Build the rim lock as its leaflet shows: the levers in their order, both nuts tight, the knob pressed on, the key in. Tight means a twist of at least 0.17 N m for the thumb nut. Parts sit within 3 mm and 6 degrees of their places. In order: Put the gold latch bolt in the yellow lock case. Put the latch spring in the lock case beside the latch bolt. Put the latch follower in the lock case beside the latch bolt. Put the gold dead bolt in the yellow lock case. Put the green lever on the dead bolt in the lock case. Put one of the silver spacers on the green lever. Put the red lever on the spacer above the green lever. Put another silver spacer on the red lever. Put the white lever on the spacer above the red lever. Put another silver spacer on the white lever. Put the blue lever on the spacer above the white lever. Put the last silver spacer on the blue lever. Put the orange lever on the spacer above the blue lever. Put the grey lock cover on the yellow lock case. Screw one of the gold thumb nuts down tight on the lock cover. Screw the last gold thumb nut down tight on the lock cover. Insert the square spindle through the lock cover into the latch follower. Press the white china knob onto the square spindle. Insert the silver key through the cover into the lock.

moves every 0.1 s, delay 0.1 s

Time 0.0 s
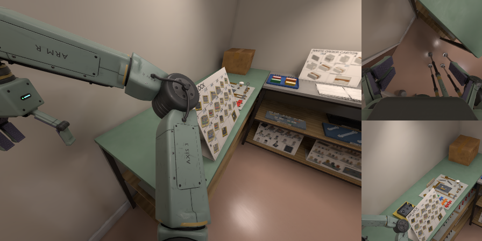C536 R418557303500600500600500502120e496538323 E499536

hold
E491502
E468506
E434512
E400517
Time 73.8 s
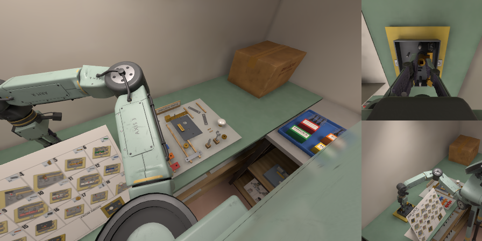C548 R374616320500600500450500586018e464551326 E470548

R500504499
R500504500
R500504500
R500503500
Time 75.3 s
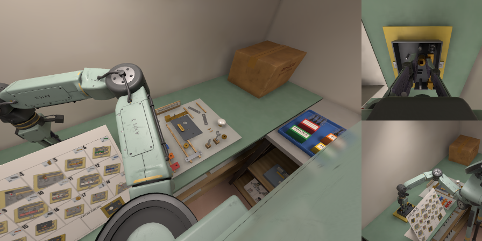C548 R374619319500600500450500586025e464552326 E470548

hold
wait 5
R500498500
R500495500
R501490501
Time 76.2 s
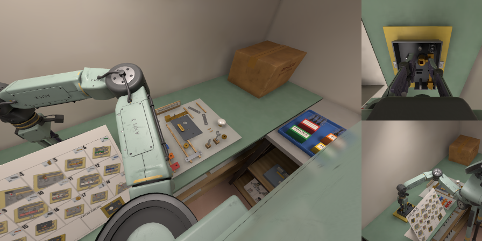C548 R374618319500600500450500586029e464552326 E470548

R503486501500499500500
R510484504500496500500
R518483508500493500500
R529485514500489500500
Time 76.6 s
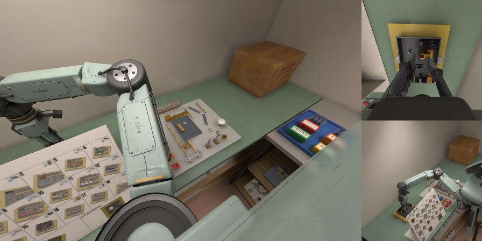C548 R378612321500600500445500584029e469549326 E470548

R536489516500485500504
R541494518500483500500
R541498519500482499500e540505506
R542500520500481499500
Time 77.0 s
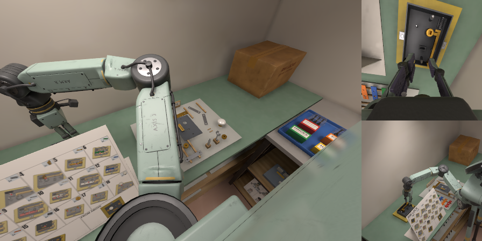C548 R394609328499600501428499569033e485548329 E470548

R543501521499481499500
R542501520500481499500
R542501519500481499500
R542501519500481500504
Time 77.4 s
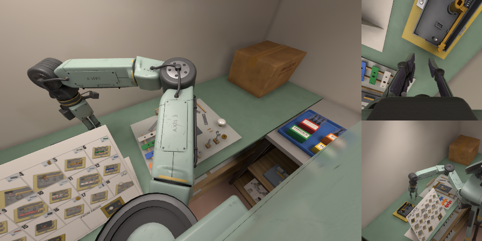C548 R411609337500600501411499546033e502551329 E470548

R543501520500481500500
R541502520500481499500
R541502520500481499500
R543502520500480499500e535513492
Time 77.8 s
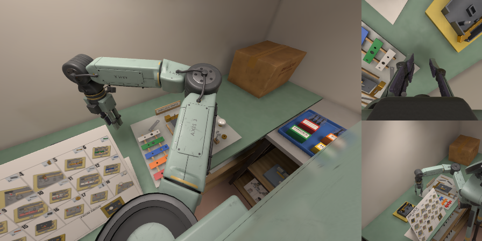C548 R429609345500600501402499520037e518554327 E470548

R543502519500481499500
R542502519500481500500
R542501519500480500505
R542501519500480499500
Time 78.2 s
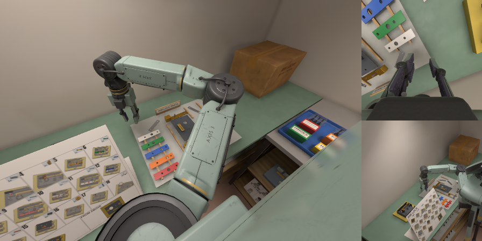C548 R447610353499600500400499492038e532559322 E470548

R543500520500481499500
R543500520500481499500
R543501520500481500500
R541504519500482500500
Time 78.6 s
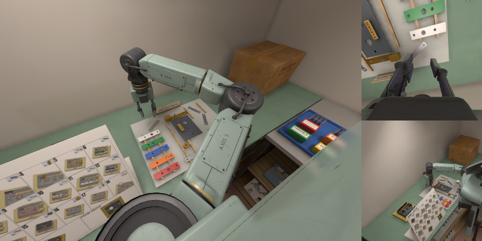C548 R465610361499600500406500465042e542562316 E470548

R539507518500485499500
R534514516500489499503
R528520514500494500500
R519523510
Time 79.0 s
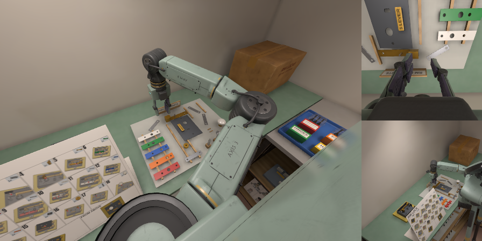C548 R479615368499600500413500450045e549566312 E470548

R511521506501499500496
R504518503
R501516500
R500511500
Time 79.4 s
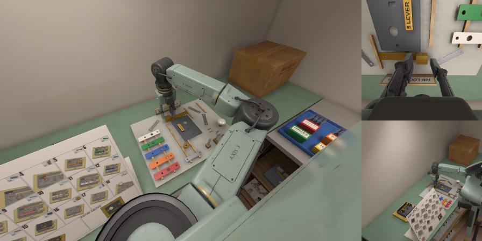C548 R482624370499600501414500449041e551570311 E470548

R500506500
R500503500
hold
hold
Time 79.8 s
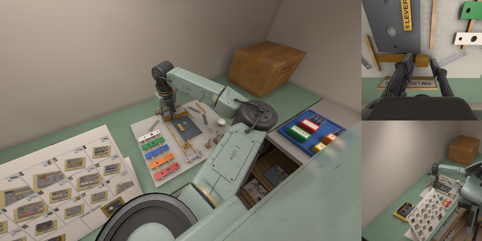C548 R482625370499600501414500450041e551571311 E470548

hold
hold
R500501499500500500495
R499503499
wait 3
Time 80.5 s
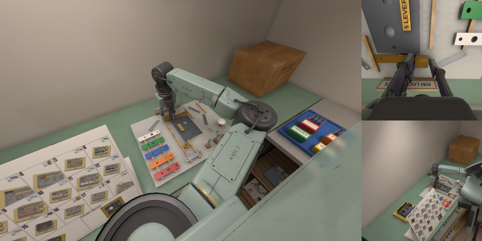C548 R482626369499600501414500450036e551571311 E470548

R500500500500500500483
hold
hold
hold
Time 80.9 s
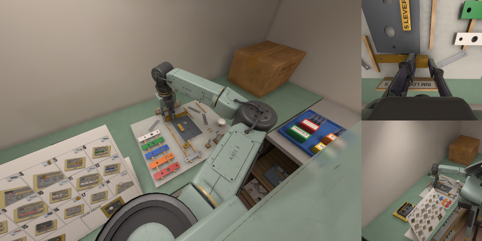C548 R482626369500600501414500450030e551571311 E470548

hold
hold
hold
hold
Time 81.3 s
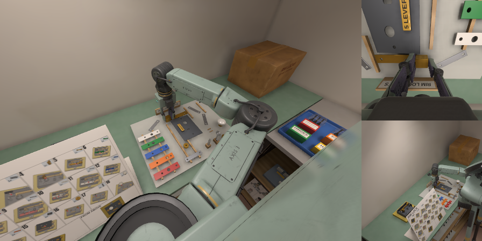C548 R482626369500600501414500450030e551571311 E470548

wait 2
R500498499
R500496499
R500491500
R499486500e497496502
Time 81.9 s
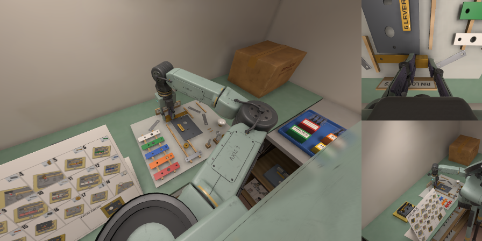C548 R482625369499600501414500450030e551571311 E470548

R498478500
R496471500
R494465499500499499500
R492464498500497500500
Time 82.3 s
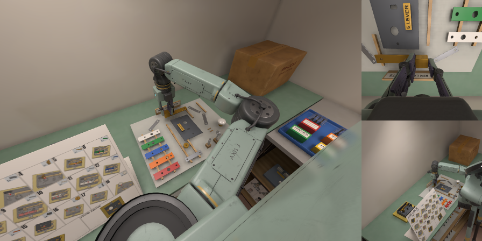C548 R480613369500600501414500449030e549565312 E470548

R490472497500493500500
R488483495500489500500e493485503
R485492493500484499500e493483502
R486497492500482499500
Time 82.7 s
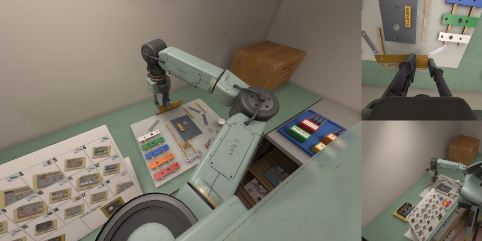C548 R475606367500600501422500437030e546559313 E470548

R485500491500481500500
R485500491500481500500
R485499492500482500500
R484499491500481500500
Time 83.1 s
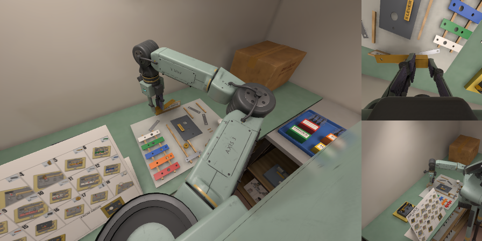C548 R469606364500600501442501418030e544559314 E470548

R485499491500481500500
R485499492500481500500
R485499492500482500500
R485500492500482500500
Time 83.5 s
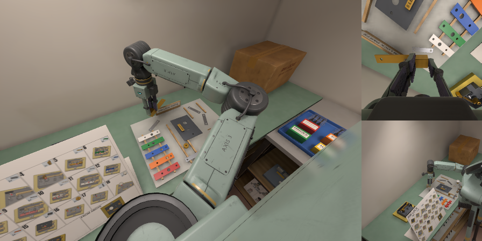C548 R463606360500600500466500406030e541560317 E470548

R485500491500481500500
R486499491500482500500
R485499491500481500500
R484499492500481500500
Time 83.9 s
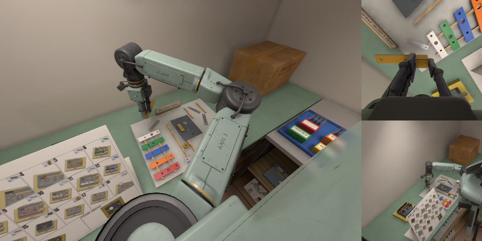C548 R457606356500600500493500400030e537561319 E470548

R485500492500481500500
R485499491500481500500
R485499491500481500500e492493503
R484499491500481500500e492486501
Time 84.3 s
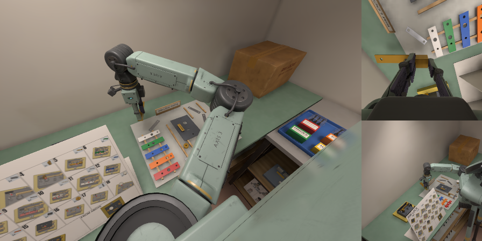C548 R450606353500600500520500402030e534561321 E470548

R485500492501482500500
R485500492500482501500
R485499492500481501500
R485499492500481500500
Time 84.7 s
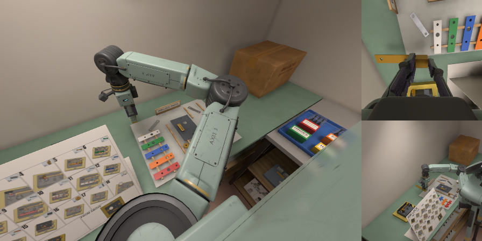C548 R444606350499600500545500411030e530559323 E470548

R485499492501481500500
R484500491500481500500
R485500491500482500500
R484499491500481500500
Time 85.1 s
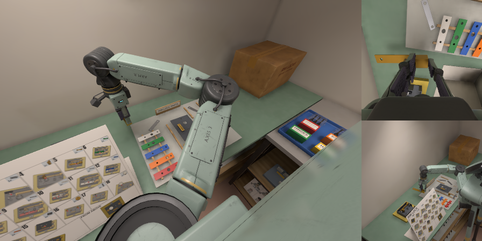C548 R437606346500600500568500427030e525560326 E470548

R485499492500481500500
R485499492500482500500
R485499491500482500500
R485499491501481501500
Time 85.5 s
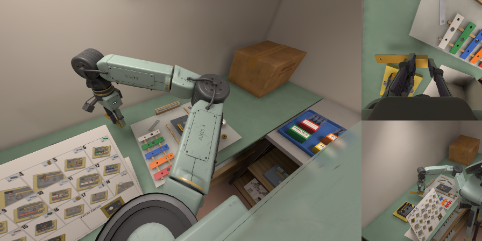C548 R431606342500600500585500447030e519560328 E470548

R485499491500481501500
R485499492500481500500
R485499492500482500500
R484499492500482500500
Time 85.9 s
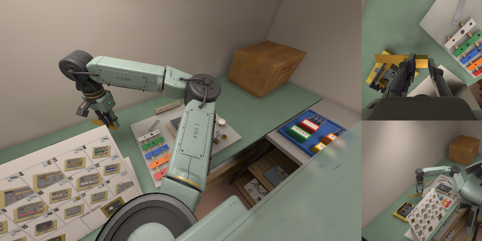C548 R425606339500600500596500472030e514561330 E470548

R484499491500481500500e487493502
R485499491501481500500e489485499
R485499491501481501500
R486499492500482501500
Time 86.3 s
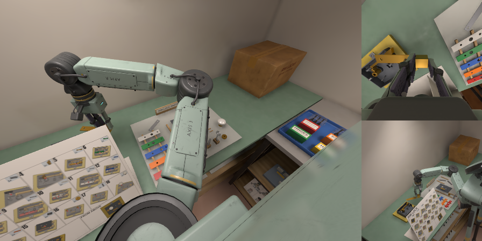C548 R419605335500600501600500499030e508558330 E470548

R485499492499481500500
R485500492500481500500
R484500491500481500500
R484500491500482501500
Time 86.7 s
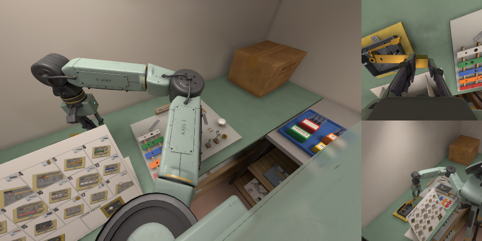C548 R412605332500600500596500527030e501559331 E470548

R484500491500483501500
R483501490500483500500
R481504489500486500500
R481508489500491500500
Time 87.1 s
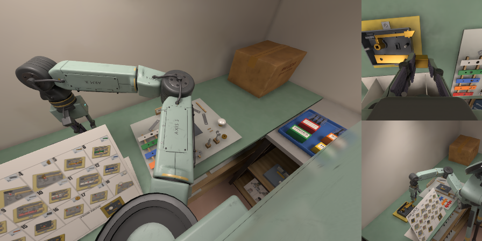C548 R405606328500600500588500548030e494560332 E470548

R485510492
R490511494
R496510497500500501500
R499507499
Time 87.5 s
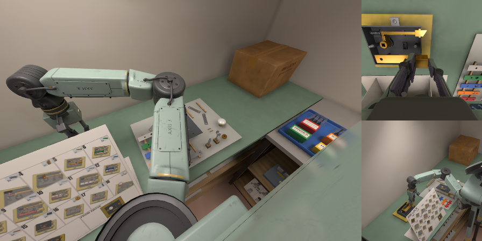C548 R400611325500600500586500551030e490562333 E470548

R500503500
R500501500500500500500
hold
hold
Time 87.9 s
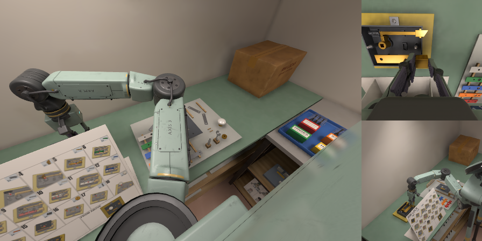C548 R400612325499600500586500551030e490563333 E470548

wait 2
R501499499
R501501499
R501502499
R500502498
R500502498
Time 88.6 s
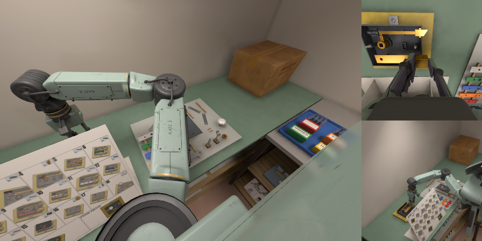C548 R401613325499600500586500551030e490563333 E470548

hold
R501501499
hold
hold
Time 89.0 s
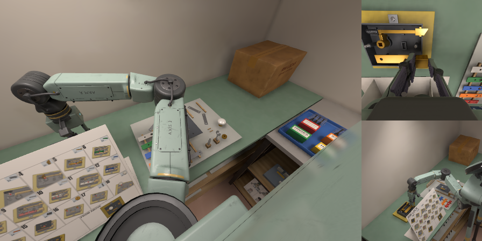C548 R401613324499600500586500551030e491563333 E470548

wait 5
R500499501
hold
R500500501
hold
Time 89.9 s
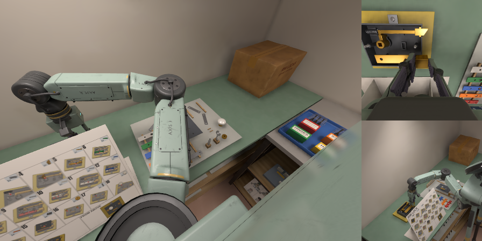C548 R401613325499600500586500551030e491563333 E470548

R499501500
R499502499
R500502499
R501502500
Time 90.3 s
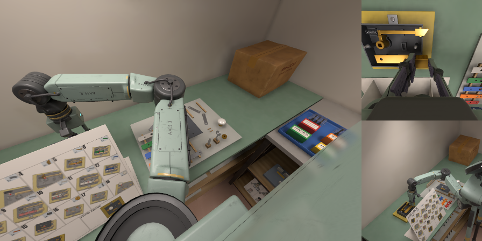C548 R401614324500600500586500551030e490564333 E470548

hold
R500501500
hold
hold
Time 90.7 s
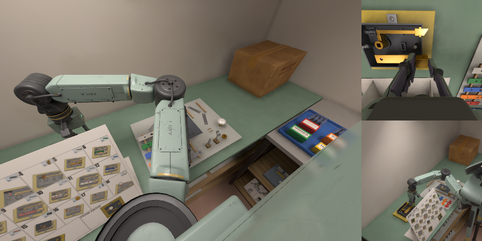C548 R401615324499600500586501551030e491564333 E470548

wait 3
R500500500
R500502500
R500505500
R500506500
